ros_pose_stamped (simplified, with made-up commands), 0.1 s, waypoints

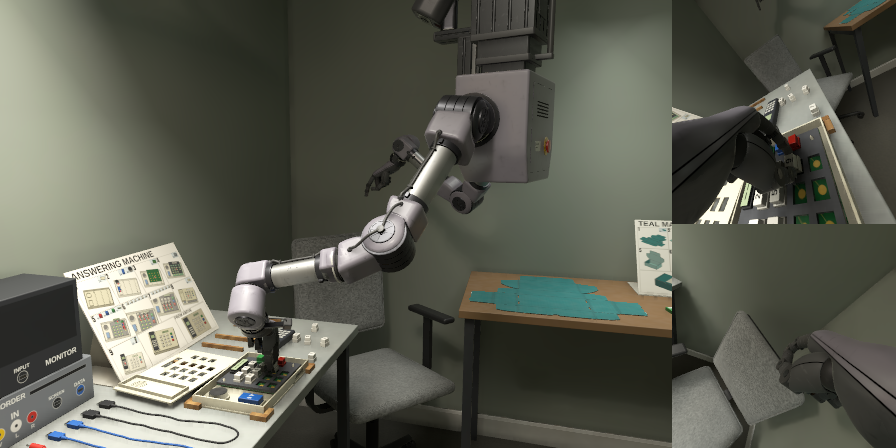R 592 -425 369, 0 0 -100, 100 0 0, 0, tips 33 78 94, 26 110 121, 5 40 64, -11 37 59, -27 36 54. L 402 468 47, 4 -15 -99, -51 84 -15, 5, tips 15 -33 124, 22 -62 125, 5 -44 66, -12 -41 59, -27 -39 54. Base. Camera -374 1344 543, 55 -82 -14, -83 -56 -1
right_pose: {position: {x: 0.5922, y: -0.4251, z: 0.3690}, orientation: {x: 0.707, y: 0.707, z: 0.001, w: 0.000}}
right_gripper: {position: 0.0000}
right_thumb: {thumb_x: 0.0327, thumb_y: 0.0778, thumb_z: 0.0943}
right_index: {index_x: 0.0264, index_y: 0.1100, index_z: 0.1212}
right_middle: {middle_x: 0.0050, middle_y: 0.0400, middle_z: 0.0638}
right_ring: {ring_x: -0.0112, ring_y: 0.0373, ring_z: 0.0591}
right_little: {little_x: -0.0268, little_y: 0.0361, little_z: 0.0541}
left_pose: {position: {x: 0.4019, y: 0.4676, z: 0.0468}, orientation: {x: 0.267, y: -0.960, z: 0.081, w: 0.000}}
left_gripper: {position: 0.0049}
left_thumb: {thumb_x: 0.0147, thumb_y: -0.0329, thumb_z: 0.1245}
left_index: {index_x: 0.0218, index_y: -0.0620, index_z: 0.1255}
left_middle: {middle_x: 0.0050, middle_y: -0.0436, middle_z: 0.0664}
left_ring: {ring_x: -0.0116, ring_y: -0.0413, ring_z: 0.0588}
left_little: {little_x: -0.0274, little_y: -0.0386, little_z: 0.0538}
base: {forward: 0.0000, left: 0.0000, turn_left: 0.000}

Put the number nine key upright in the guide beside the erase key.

right_pose: {position: {x: 0.5922, y: -0.4250, z: 0.3690}, orientation: {x: 0.705, y: 0.709, z: -0.002, w: 0.000}}
right_thumb: {thumb_x: 0.0322, thumb_y: 0.0784, thumb_z: 0.0950}
right_index: {index_x: 0.0267, index_y: 0.1100, index_z: 0.1212}
right_middle: {middle_x: 0.0050, middle_y: 0.0400, middle_z: 0.0637}
right_ring: {ring_x: -0.0110, ring_y: 0.0374, ring_z: 0.0590}
right_little: {little_x: -0.0266, little_y: 0.0362, little_z: 0.0540}
left_pose: {position: {x: 0.4008, y: 0.4693, z: 0.0415}, orientation: {x: 0.266, y: -0.961, z: 0.080, w: 0.001}}
left_gripper: {position: 0.0000}
left_thumb: {thumb_x: 0.0159, thumb_y: -0.0399, thumb_z: 0.1229}
left_index: {index_x: 0.0218, index_y: -0.0557, index_z: 0.1237}
left_middle: {middle_x: 0.0050, middle_y: -0.0436, middle_z: 0.0670}
left_ring: {ring_x: -0.0114, ring_y: -0.0409, ring_z: 0.0590}
left_little: {little_x: -0.0271, little_y: -0.0377, little_z: 0.0551}
base: {forward: -0.0002, left: -0.0001, turn_left: 0.000}
